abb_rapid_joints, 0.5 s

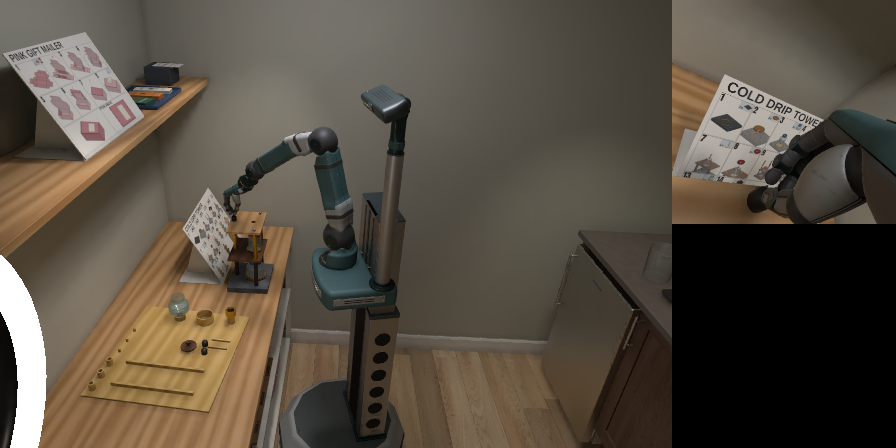R joints 45 7 119 16 0, 427 -342 332, 0 -1 -100, 72 -70 0, 2, tips 16 40 123, 23 56 125, 6 57 124. Torso joints 706. Base. Camera 416 1514 1252, -20 -86 -47, -98 20 4
MoveAbsJ [44.7,7.3,119.2,16.2,-0.4], vmax, fine, tool0;
g_MoveTo 1.9;
Set_thumb [16.1,39.5,123.2];
Set_index [23.5,56.1,124.6];
Set_middle [6.1,56.7,124.3];
Set_torso [706.3];
Set_base [0.0,0.0,0.0];

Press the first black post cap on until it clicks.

MoveAbsJ [44.7,7.3,119.5,16.0,-0.4], vmax, fine, tool0;
g_MoveTo 4.2;
Set_thumb [15.1,36.7,124.2];
Set_index [23.6,56.2,125.8];
Set_middle [6.2,56.8,125.4];
